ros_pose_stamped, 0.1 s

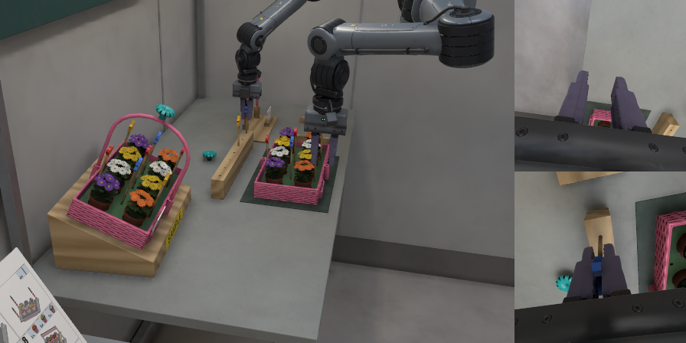R 565 -170 135, 0 0 -100, -100 0 0, 11. L 239 459 282, 0 0 -100, 100 0 0, 30. Base. Camera 154 1691 834, 17 -88 -43, -98 -21 3
right_pose: {position: {x: 0.5654, y: -0.1701, z: 0.1351}, orientation: {x: 0.707, y: -0.707, z: 0.001, w: 0.001}}
right_gripper: {position: 0.0114}
left_pose: {position: {x: 0.2387, y: 0.4591, z: 0.2817}, orientation: {x: -0.707, y: -0.707, z: 0.001, w: 0.000}}
left_gripper: {position: 0.0304}
base: {forward: 0.0000, left: 0.0000, turn_left: 0.000}

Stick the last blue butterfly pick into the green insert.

right_pose: {position: {x: 0.5654, y: -0.1701, z: 0.1554}, orientation: {x: 0.707, y: -0.707, z: 0.002, w: 0.000}}
right_gripper: {position: 0.0004}
left_pose: {position: {x: 0.2388, y: 0.4590, z: 0.2817}, orientation: {x: -0.707, y: -0.707, z: 0.001, w: 0.000}}
